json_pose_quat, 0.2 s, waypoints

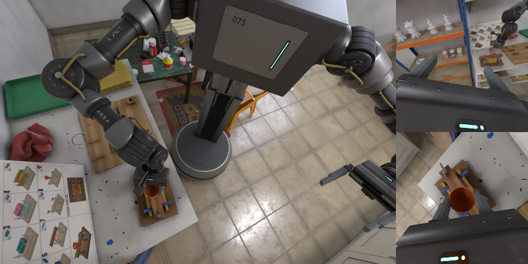R 559 -159 146, 39 9 -92, 21 -98 0, 53. L 463 329 452, 65 -71 -28, -75 -53 -39, 110. Camera 625 -62 862, -45 -1 -89, -30 94 14
{"right": {"position": [0.559, -0.159, 0.146], "rotation": [0.023, -0.974, -0.102, -0.203], "gripper": 0.053}, "left": {"position": [0.463, 0.329, 0.452], "rotation": [0.123, 0.649, -0.468, 0.587], "gripper": 0.110}}

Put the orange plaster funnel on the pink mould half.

{"right": {"position": [0.560, -0.159, 0.138], "rotation": [0.019, -0.974, -0.101, -0.199], "gripper": 0.041}}
